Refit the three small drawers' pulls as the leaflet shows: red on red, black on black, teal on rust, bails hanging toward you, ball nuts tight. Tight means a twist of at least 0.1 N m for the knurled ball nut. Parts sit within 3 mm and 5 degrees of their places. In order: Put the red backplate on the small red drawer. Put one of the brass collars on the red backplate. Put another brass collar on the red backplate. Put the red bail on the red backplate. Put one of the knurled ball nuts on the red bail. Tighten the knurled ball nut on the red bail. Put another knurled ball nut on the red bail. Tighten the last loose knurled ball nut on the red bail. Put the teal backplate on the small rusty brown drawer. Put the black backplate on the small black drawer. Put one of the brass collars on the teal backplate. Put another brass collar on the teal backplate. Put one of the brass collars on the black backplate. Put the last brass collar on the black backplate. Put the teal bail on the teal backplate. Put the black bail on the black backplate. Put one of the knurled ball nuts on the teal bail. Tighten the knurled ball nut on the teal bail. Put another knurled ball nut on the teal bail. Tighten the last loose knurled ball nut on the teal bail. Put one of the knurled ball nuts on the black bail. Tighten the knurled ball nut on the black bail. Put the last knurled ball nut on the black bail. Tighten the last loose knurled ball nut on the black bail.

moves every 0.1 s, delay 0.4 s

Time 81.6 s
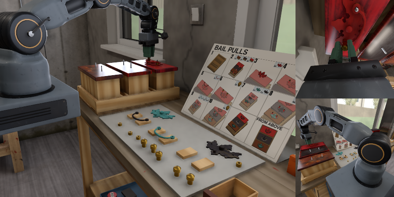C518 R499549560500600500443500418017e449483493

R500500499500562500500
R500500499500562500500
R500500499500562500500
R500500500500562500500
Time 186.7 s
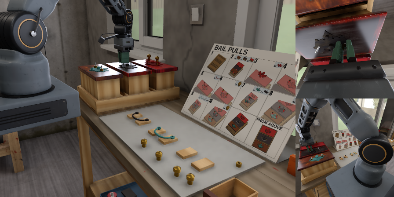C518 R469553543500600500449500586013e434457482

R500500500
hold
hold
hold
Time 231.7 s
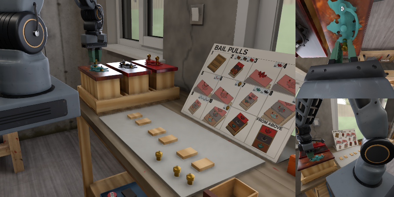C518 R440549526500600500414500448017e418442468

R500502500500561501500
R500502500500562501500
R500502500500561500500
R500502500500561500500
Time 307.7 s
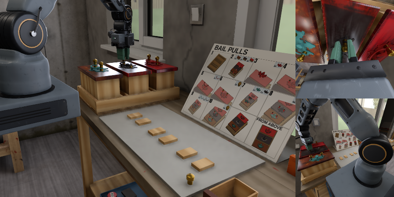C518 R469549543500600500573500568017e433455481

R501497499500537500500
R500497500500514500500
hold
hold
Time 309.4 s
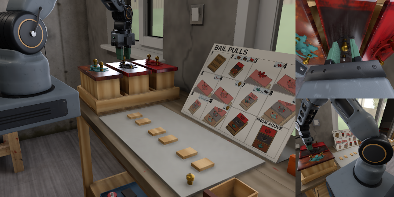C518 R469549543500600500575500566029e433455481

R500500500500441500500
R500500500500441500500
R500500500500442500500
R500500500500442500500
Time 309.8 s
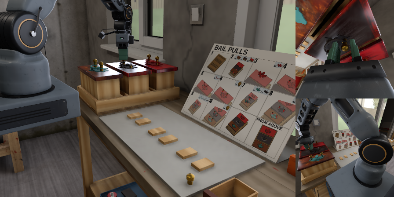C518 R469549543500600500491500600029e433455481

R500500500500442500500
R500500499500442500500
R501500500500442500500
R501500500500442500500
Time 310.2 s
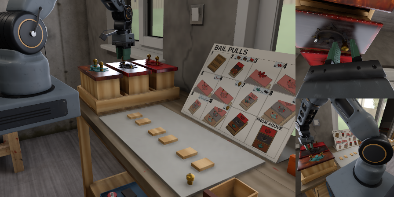C518 R469549543500600500426500567029e433455481

R500500500500441500500
R499500500500441500500
R500499500500442500500
R500500500500442500500
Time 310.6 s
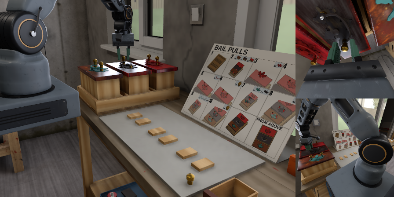C518 R469549543500600500402500479029e433455481

R500500499500442500500
R500500500500442500500
R500500500500442500471
R500500500500442500500
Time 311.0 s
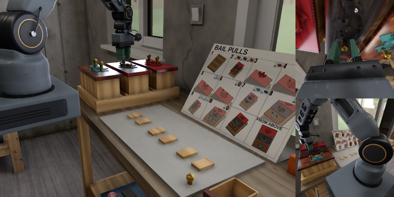C518 R469549543500600500451500413029e433455481

R500500500500446500500
R501500500501465500500
hold
R500500499500498500500
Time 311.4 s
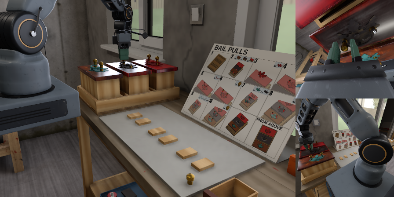C518 R469549543500600500523500403029e433455481

hold
hold
hold
R500499499500525500500
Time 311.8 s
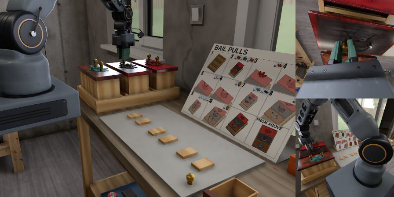C518 R469549543500600500575500434018e433455481

R500499500500550500500
R500499500500562500500
R500500500500563500500
R500500500500563500500
R501500500500562500500
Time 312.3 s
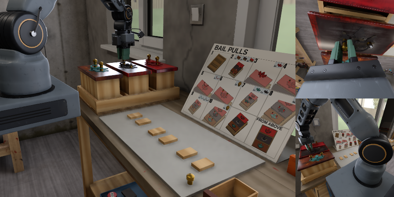C518 R469549543500600500567500426017e433455481

R500500500500562500500
R500500500500562500500
R500500500500563500500
R500500500500562500500
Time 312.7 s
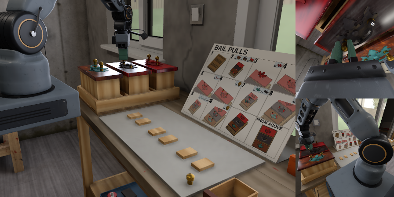C518 R469549543500600500484500401017e433455481

R500500499500563500500
R500500499500562500500
R500500499500563500500
R500500499500562500500
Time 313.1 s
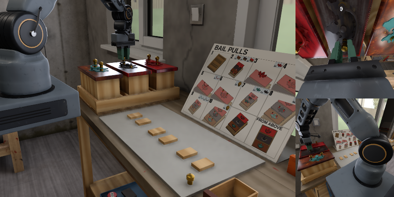C518 R469549543500600500419500441017e433455481

R500500499500562500500
R501500499500562500500
R501500499500562500500
R500500499500562500500
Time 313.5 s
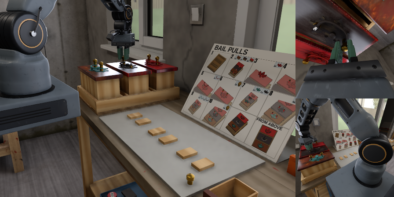C518 R469549543500600500408500538017e433455481

R500500499500562500500
R500500499500562500500
R500500500500562500500
R500500500500562500515
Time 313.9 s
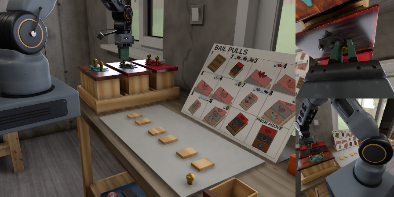C518 R469549543500600500472500596017e433455481

R500500500500563500512
R500500499500554500500
R500500499500512500500
R500500500500467500500
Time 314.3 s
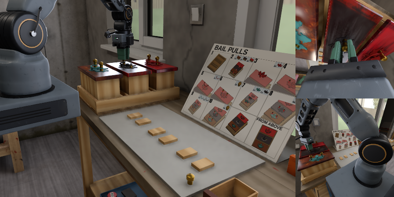C518 R469549543500600500548500588017e433455481

R500500500500442500500
R500500500500437500500
R500500500500438500500
R500500500500438500500
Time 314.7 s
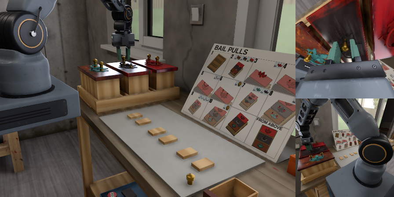C518 R469549543500600500595500532029e433455481

R500500500500437500500
R501500500500438500500
R501500500500438500500
R500500500500438500500
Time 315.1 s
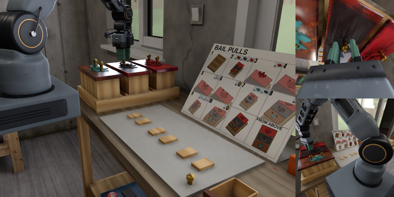C518 R469549543500600500548500588029e433455481

R500500500500437500500
R500500500500438500500
R500500500500438500500
R500500500500438500500
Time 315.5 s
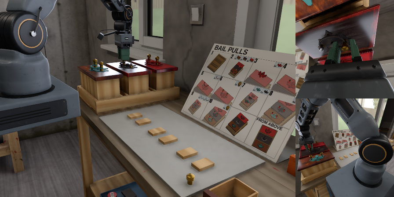C518 R469549543500600500451500587029e433455481

R500500500500438500500
R500500500500438500500
R500500500500437500500
R500499500500438500500
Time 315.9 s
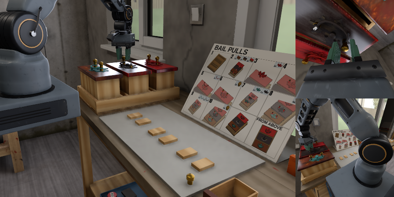C518 R469549543500600500401500516029e433455481

R500499500500438500500
R500500500500437500500
R500500500500438500500
R500500499500438500471
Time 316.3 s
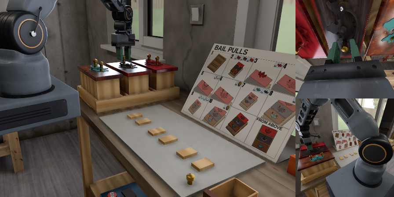C518 R469549543500600500426500432029e433455481

R500500499501438500500
R500500500501442500500
R500500500500462500500
hold
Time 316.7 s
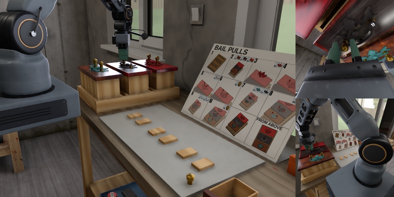C518 R469549543500600499508499400029e433455481

hold
hold
R500500500500500500500
hold
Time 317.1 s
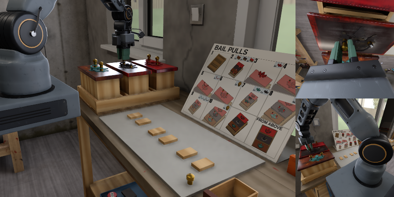C518 R469549543500600500574500433018e433455481

hold
R500500500500525500500
R500500499500550500500
R500500500500562500500
R500500500500562500500
R500500500500562500500
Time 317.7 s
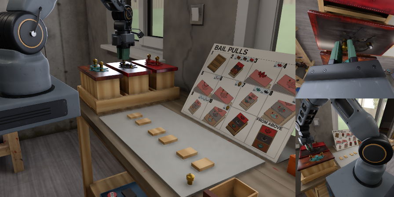C518 R469549543500600500574500432017e433455481

R501500500500563500500
R501500500500562500500
R501500500500563500500
R501500500500562500500
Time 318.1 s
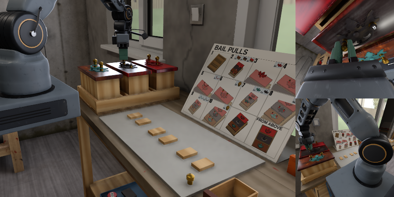C518 R469549543500600500495500400017e433455481

R500500500500562500500
R500500500500563500500
R500500499500563500500
R500500499500562500500
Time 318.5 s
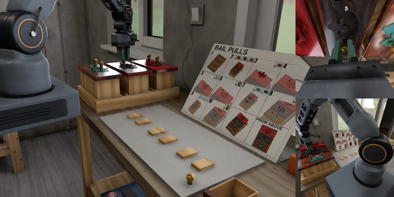C518 R469549543500600500419500442017e433455481

R500500499500561500500
R500500499500562500500
R500500499500563500500
R500500499500563500500
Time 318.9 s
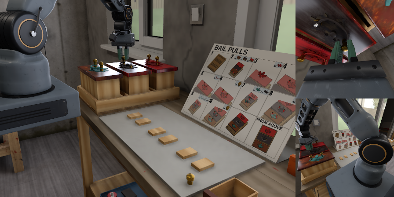C518 R469549543500600500404500527017e433455481

R500500499500563500500
R500500499500562500500
R500500500500562500500
R500500500500563500500
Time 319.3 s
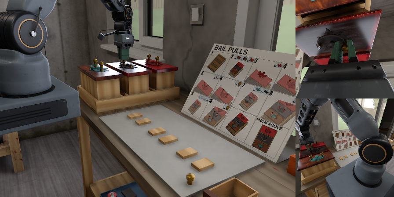C518 R469549543500600500462500592017e433455481

R500500500500563500515
R500500500500562500512
R500500500500554500500
R500500500500512500500
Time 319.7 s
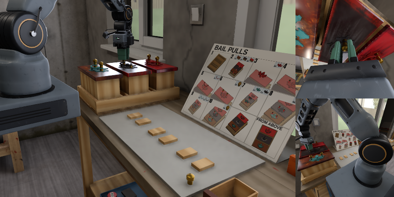C518 R469549543500600500548500588017e433455481

R500500500500467500500
R500500500500443500500
R500500499500438500500
R501500499500438500500
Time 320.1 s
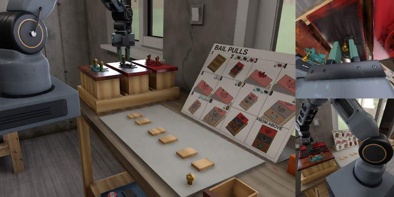C518 R469549543500600500596500528029e433455481

R501500499500437500500
R500500500500438500500
R500500500500438500500
R500500500500438500500
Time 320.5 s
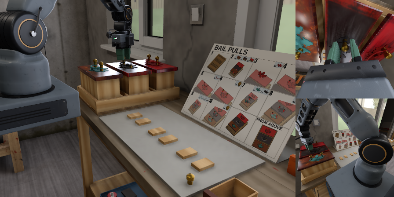C518 R469550543500600500547500588029e433455481

R500500500500438500500
R500500500499437500500
R500500500499437500500
R500500500500438500500
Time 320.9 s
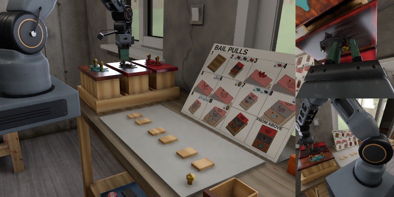C518 R469550543500600500461500592029e433455481

R500499500500437500500
R500499500500438500500
R500500500500438500500
R500500500500438500500
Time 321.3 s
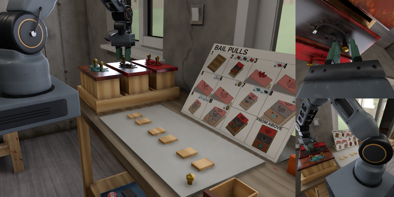C518 R469550543500600500404500526029e433455481

R500500500500438500500
R500500500500438500500
R500500500500438500500
R500500500500438500500
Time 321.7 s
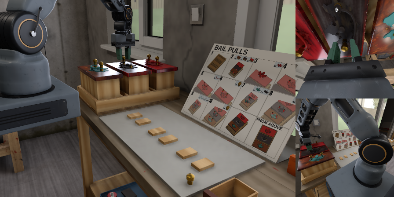C518 R469549543500600500419500441029e433455481

R500500500500438500471
R500500500500438500500
R500500500500442500500
R500500500500463500500
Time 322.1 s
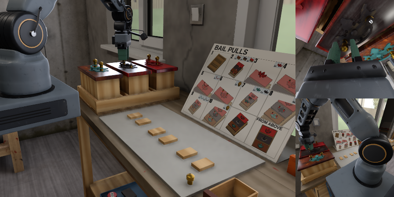C518 R469549543500600500496500400029e433455481

R500500500500486500500
hold
hold
R501500500500500500500
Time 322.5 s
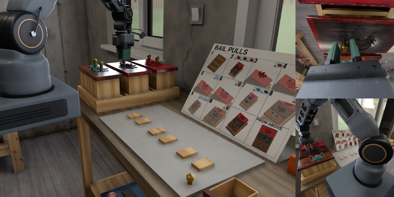C518 R469549543500600500566500425029e433455481

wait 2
R500499500500525500500
R500499500500550500500
R500499500500562500500
R500499500500562500500
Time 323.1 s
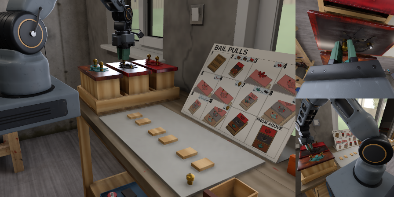C518 R469549543500600500575500434017e433455481

R500499500500562500500
R500499499500562500500
R500500499500562500500
R500500499500563500500
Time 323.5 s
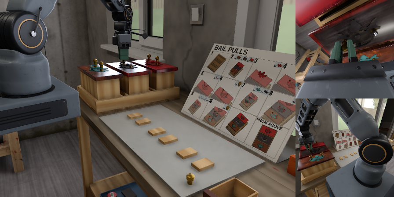C518 R469550543500600500517500401017e433455481

R500500499500563500500
R500500499500562500500
R500500499500562500500
R500500499500562500500
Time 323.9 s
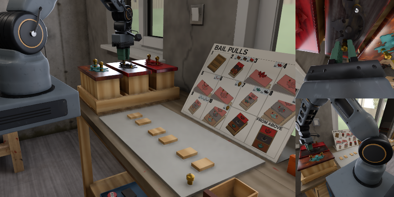C518 R469550543500600500434500425017e433455481

R500500499500563500500
R500500499500562500500
R500500499500562500500
R500500499500562500500
